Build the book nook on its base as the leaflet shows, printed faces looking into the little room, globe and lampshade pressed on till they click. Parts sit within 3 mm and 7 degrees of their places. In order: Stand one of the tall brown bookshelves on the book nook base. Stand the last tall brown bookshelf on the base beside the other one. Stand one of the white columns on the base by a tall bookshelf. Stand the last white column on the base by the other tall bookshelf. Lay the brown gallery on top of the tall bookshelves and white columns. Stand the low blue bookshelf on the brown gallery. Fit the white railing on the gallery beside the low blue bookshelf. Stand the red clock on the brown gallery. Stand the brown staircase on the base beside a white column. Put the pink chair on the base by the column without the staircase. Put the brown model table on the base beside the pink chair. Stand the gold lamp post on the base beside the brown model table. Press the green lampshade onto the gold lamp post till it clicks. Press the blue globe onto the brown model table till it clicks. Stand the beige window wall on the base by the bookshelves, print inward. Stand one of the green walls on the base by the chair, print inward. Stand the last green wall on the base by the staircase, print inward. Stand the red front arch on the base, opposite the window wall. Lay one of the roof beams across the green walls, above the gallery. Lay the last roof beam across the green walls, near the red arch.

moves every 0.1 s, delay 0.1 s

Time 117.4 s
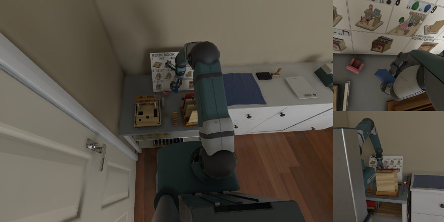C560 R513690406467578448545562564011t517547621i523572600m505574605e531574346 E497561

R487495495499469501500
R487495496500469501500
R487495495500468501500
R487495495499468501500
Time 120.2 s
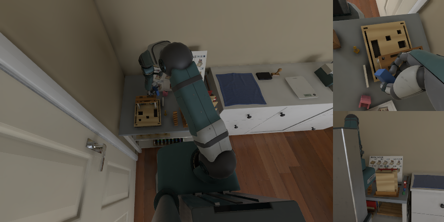C560 R482677395548581535443559443011t517547621i523572600m505574605e507567334 E497561

R488495494498469502500
R487494495498469502500
R487495495498469502500
R488497495498470502500
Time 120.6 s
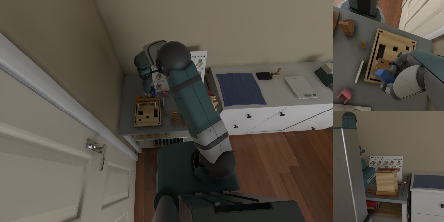C560 R476675393525583551474556421011t517547621i523572600m505574605e505564330 E497561

R489498495498471502500
R491500496499476502500
R493503497499482501500
R495509498499488501500
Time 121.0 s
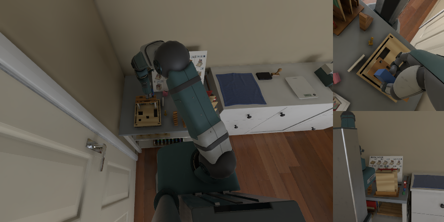C560 R470675391501584554506554416011t517547621i523572600m505574605e503562328 E497561

R497512499500494500500
R499508500500498500500
hold
hold
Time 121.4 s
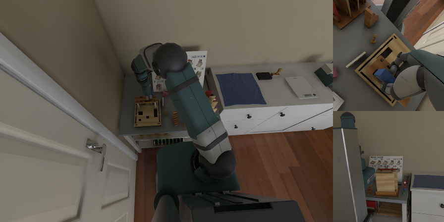C560 R469678391496584554513554417011t517547621i523572600m505574605e502564329 E497561

R501502500
R501504500
R501505500
R501504500
R501504500
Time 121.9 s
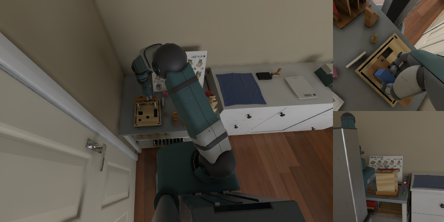C560 R469680391496584554513554417011t517547621i523572600m505574605e502565329 E497561

R500504500
R500504500
R500503500
R500502500
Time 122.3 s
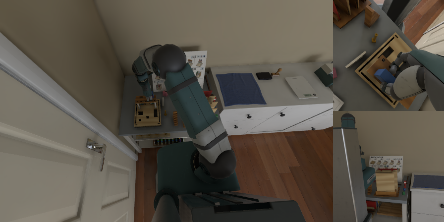C560 R469682391496584554513554417011t517547621i523572600m505574605e502566330 E497561

hold
hold
hold
R501502500
R501504500
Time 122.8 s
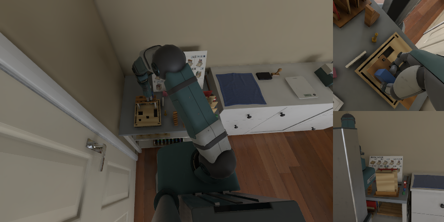C560 R469682391496584554513554417011t517547621i523572600m505574605e501566330 E497561

hold
R500501500
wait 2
Rt500492502i500499500m500499500
Rt501491502i500499500m500499500
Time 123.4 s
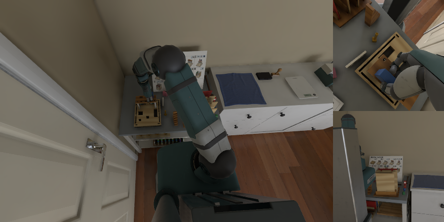C560 R469683391496584554513554417011t517547621i523572600m505574605e501567330 E497561

Rt501490503i500501500m500501500
Rt499491502i500501500m500501500
Rt498492501
Rt497495500
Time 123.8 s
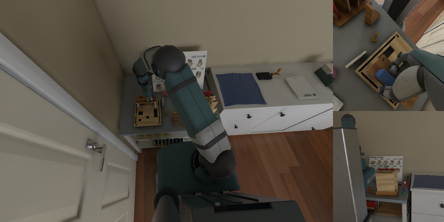C560 R469684391496584554513554417021t518537624i523572600m505574605e501567330 E497561

Rt498498500
hold
hold
R501499498
R501498496
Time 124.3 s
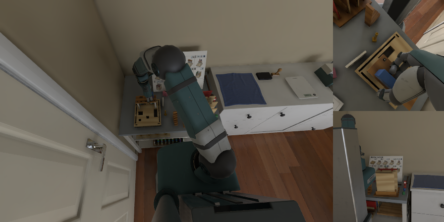C560 R469684391496584554513554417026t515532624i523572600m505574605e501567330 E497561

R500492496
R500485498500501500500
R504482497501508500500
R509484494501516499500
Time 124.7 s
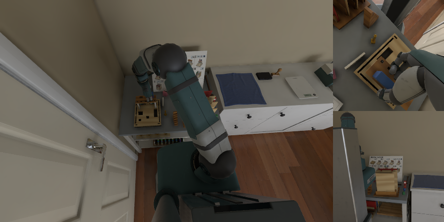C560 R470680390497584554512554417026t515532624i523572600m505574605e502564329 E497561

R513491491501524499500
R515500488502529499500
R515504488502531499500
R515505488502531499500
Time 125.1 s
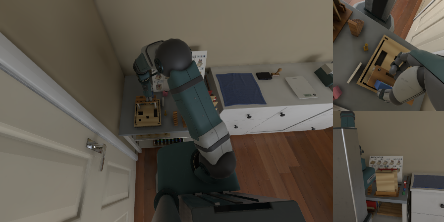C560 R475676386516583554485556418026t515532624i523572600m505574605e504559326 E497561

R515506488501531499500
R516506487501531499500
R515506487501531499500
R514505487501531499500
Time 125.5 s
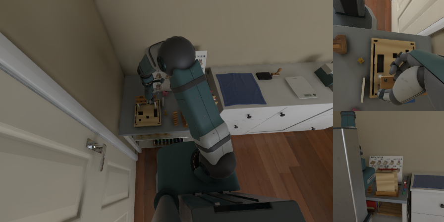C560 R483679380541581542451559436026t515532624i523572600m505574605e506557325 E497561

R514505487501531499500
R514506487501531499500
R514506486501530499500
R513506486502531499500
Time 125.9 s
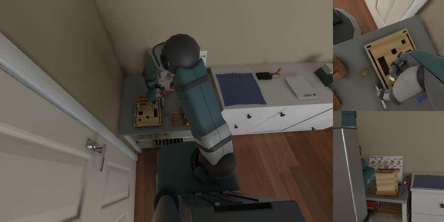C560 R490681373557579520428561466026t515532624i523572600m505574605e509556326 E497561

R512506487502531500500
R511505489501531500500
R510505490501531499500
R509506492501531500500
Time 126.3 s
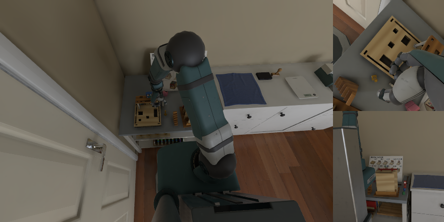C560 R495684367561579493421562504026t515532624i523572600m505574605e512554326 E497561

R508506494501531500500
R506505496501531500500
R505506498501530500500
R504506500501530500500
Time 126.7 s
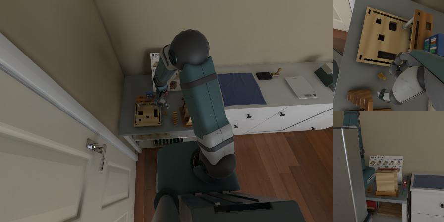C560 R498686363552579467433562541026t515532624i523572600m505574605e514554327 E497561

R502506502501531500500
R501506505501531500500
R500506507501531500500
R499506509501531500500
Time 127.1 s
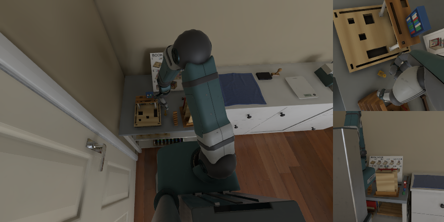C560 R499689363532579448459561568026t515532624i523572600m505574605e516555329 E497561

R498506512501531500500
R497505514501531500500
R496506515501531501500
R496506516501530501500
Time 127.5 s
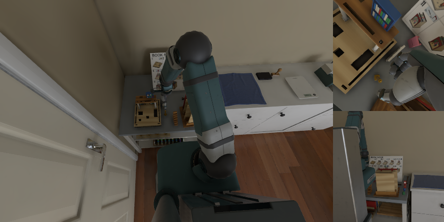C560 R497691368504580440495560580026t515532624i523572600m505574605e517558332 E497561

R496506517501531501500
R495506518501531501500
R496506518501531501500
R496506518501531501500
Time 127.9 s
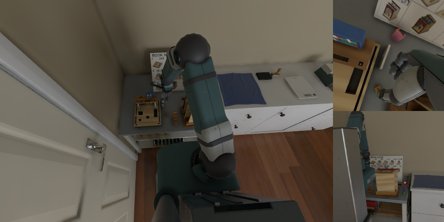C560 R493694376476580446531559574026t515532624i523572600m505574605e518562335 E497561

R496507519501531501500
R496506519501531501500
R496506519501531501500
R497507520501531502500
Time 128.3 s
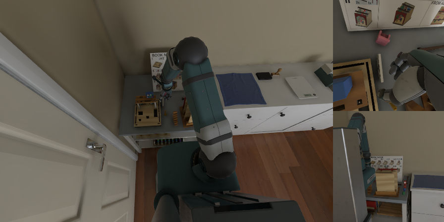C560 R491697385453580464561559552026t515532624i523572600m505574605e517566337 E497561

R497508520501530502500
R497509519501528502500
R498512514501523501500
R499513510501517501500
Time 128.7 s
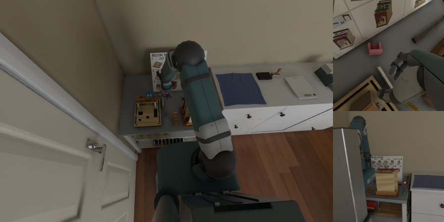C560 R489701394440580489577560521026t515532624i523572600m505574605e516570340 E497561

R500509506500509501500
R500503502500503500500
hold
hold
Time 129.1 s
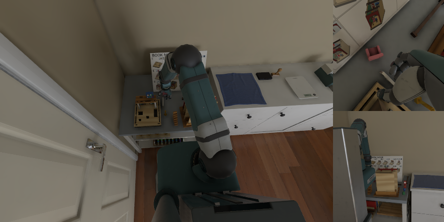C560 R489704397439579499579561509026t515532624i523572600m505574605e516574342 E497561

Rt502517497
hold
hold
hold
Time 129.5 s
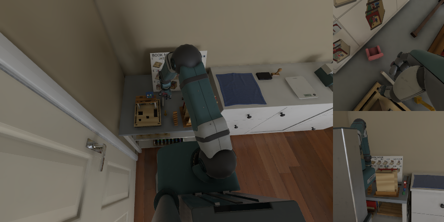C560 R488704397439579500579561509014t516543623i523572600m505574605e516574342 E497561

hold
hold
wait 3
R500512499
R500523498500501500500
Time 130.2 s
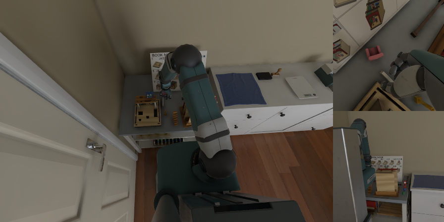C560 R488704397439579499579561509009t517549621i523572600m505574605e516574342 E497561

R500523499
R500518499
R499511499
R498506500
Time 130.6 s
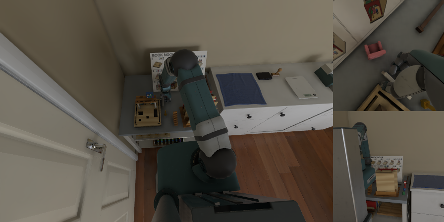C560 R488713397439579500579561508009t517549621i523572600m505574605e515581345 E497561

R498503500t500499500
R499501500500499500500t499496501
R499500500t499496501
Rt499496501
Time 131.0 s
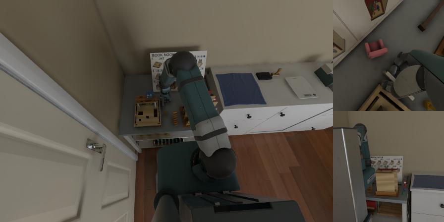C560 R488715397439579500579561509007t517551620i523572600m505574605e514582345 E497561

Rt502507496
Rt503509495
R499500500
Rt501505498
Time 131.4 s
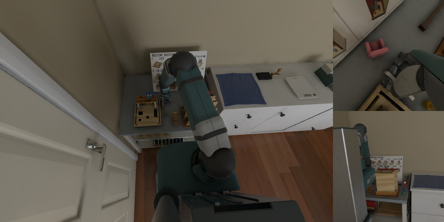C560 R488715397439579499579561509001t519557617i523572600m505574605e514582345 E497561

R501500500t500503499
Rt500504498
Rt500505497
Rt500505496
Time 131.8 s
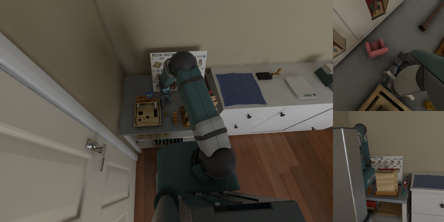C560 R488715397439579499579561509000t520560616i523572600m505574605e514582345 E497561

Rt501505496
Ri500499500
Rm500499500
hold
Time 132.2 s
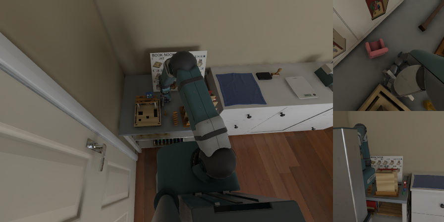C560 R488715397439579499579561509000t520561614i523572600m505574605e514582345 E497561

hold
R500496500
R500491500
R500488500
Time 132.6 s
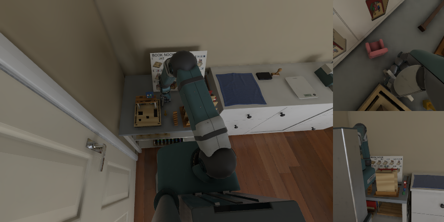C560 R488714397439579499579561509000t520561614i523572600m505574605e514582345 E497561

R500489500
R500493500
hold
hold
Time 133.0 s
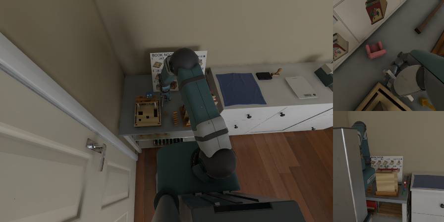C560 R488710397439579499579561509000t520561614i523572600m505574605e514578344 E497561

hold
R500489500
R500476500
R499463499500499500500
R498454499500497500500
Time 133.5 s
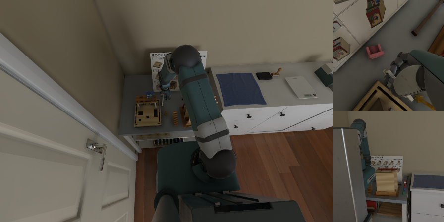C560 R488703397439579499579561509000t520561614i523572600m505574605e515574342 E497561

R496449498500495500500
R494448497500492500500
R491451496501488500500
R488455494501484500500
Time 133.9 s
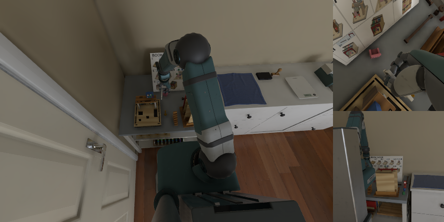C560 R486681396439579495577561517000t520561614i523572600m505574605e517560334 E497561

R486465493501482499500
R485476493501481499500
R486485493501481499500
R486491493501481499500
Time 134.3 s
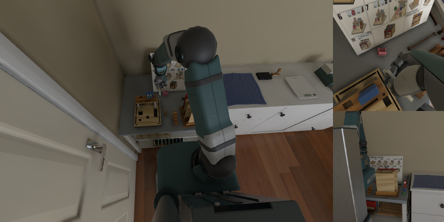C560 R480667392443580480570560539000t520561614i523572600m505574605e518552326 E497561

R486496492501482499500
R487499492502482499500
R487500491502481500500
R487500491502481499500
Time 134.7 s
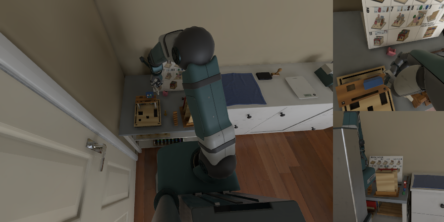C560 R474666388452581467557558558000t520561614i523572600m505574605e516551324 E497561

R488500492502482499500
R488500491502482499500
R488500491502482499500
R488499491502482499500
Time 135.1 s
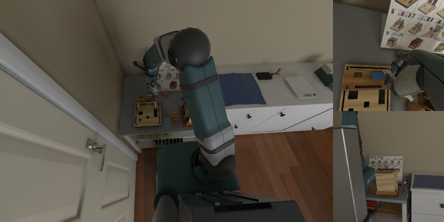C560 R469666384464583457539555574000t520561614i523572600m505574605e513551323 E497561

R488500491502481499500
R489501491502482499500
R489502491502482499500
R489502491502482499500
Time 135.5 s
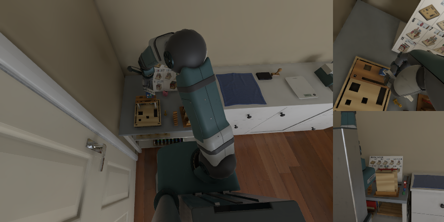C560 R465666380478585451518552583000t520561614i523572600m505574605e511551321 E497561

R490504491502482499500
R490508491502482499500
R490513491502482499500
R491518492502482499500
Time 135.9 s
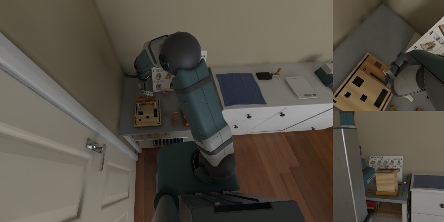C560 R461669376494586450495550587000t520561614i523572600m505574605e508552321 E497561

R493523494501486499500
R495527495501491500500
R497524497501495500500
R499519499
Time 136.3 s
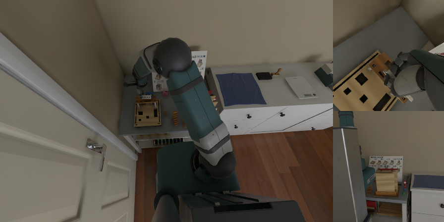C560 R459679373504587452479548585000t520561614i523572600m505574605e503557323 E497561

R500511500
hold
hold
hold
R501502499500499500500
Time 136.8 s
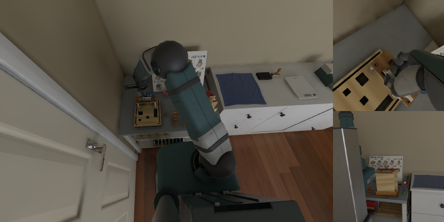C560 R459683373505588452478548585000t520561614i523572600m505574605e502560325 E497561

R501504499500498500500
R501504499500498500500
R500504500
R500504500
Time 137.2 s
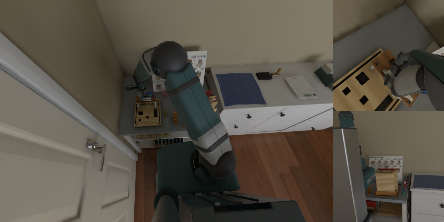C560 R459685373506588452477548585000t520561614i523572600m505574605e502561325 E497561

hold
R501501500
R502502500
R501503500
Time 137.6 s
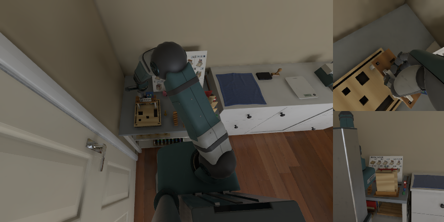C560 R459686373506588452477548585000t520561614i523572600m505574605e501561326 E497561

R500503500
hold
hold
hold
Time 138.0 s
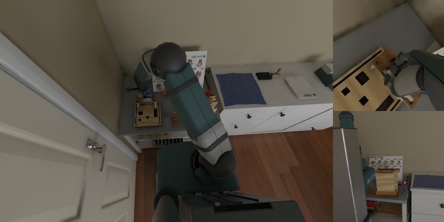C560 R459687373506588452477548585000t520561614i523572600m505574605e501562326 E497561

R501502500
R500503500
R500504500
R500504501
hold
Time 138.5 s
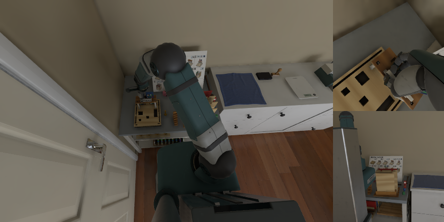C560 R459688373506588452477548585000t520561614i523572600m505574605e501563327 E497561

hold
hold
Rt497491505
hold
